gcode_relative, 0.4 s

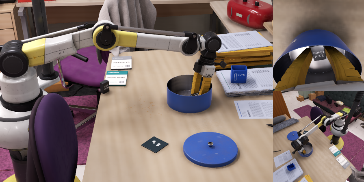R 549 547 20, -10 -19 -98, 88 -48 0, 36. Camera 1458 -886 1007, -58 65 -49, 76 65 -3

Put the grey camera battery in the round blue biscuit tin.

G91 G1 X-0.1 Y0.0 Z-4.8 A0.0 B0.0 C0.0 S2.7
